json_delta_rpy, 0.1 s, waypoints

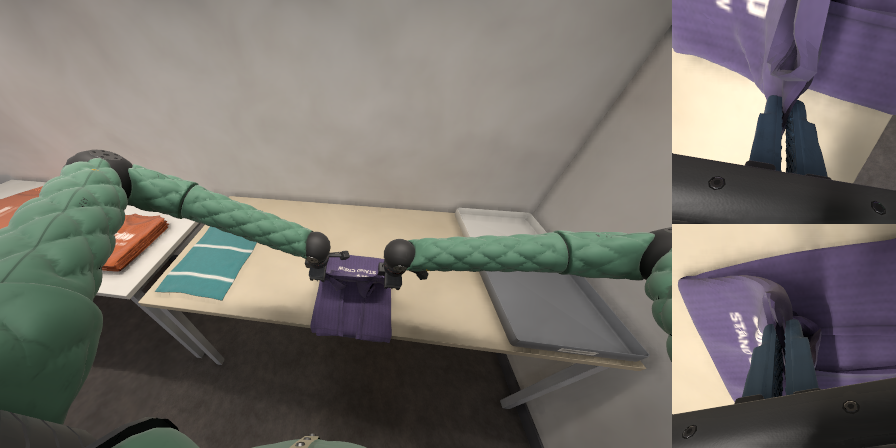R 634 -107 151, 28 1 -96, -96 -1 -28, 5. L 633 127 150, 27 0 -96, -96 0 -27, 6. Base. Camera 149 11 821, 75 10 -66, 13 -99 0

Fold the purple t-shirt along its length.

{"right": {"position": {"x": -50.9, "y": 3.3, "z": -50.0}, "rotation": {"roll": 0.2, "pitch": -6.3, "yaw": 0.0}}, "left": {"position": {"x": -50.9, "y": 3.3, "z": -50.0}, "rotation": {"roll": 0.2, "pitch": -6.5, "yaw": -0.1}, "grip": 0.06}, "base": {"forward": 0.6, "left": 0.0, "turn_left": 0.0}}
